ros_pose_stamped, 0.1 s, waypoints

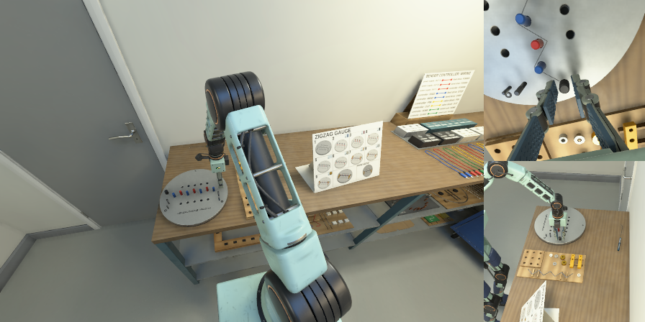R 544 119 38, 0 0 -100, 100 -1 0, 26. Base. Camera 1 119 694, 71 -15 -69, -20 -98 0
pose: {position: {x: 0.5441, y: 0.1188, z: 0.0377}, orientation: {x: 0.710, y: 0.704, z: -0.001, w: 0.000}}
gripper: {position: 0.0256}
base: {forward: 0.0000, left: 0.0000, turn_left: 0.000}

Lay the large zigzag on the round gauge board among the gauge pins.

pose: {position: {x: 0.5441, y: 0.1188, z: 0.0417}, orientation: {x: 0.711, y: 0.704, z: -0.004, w: 0.001}}
base: {forward: -0.0005, left: -0.0002, turn_left: 0.000}
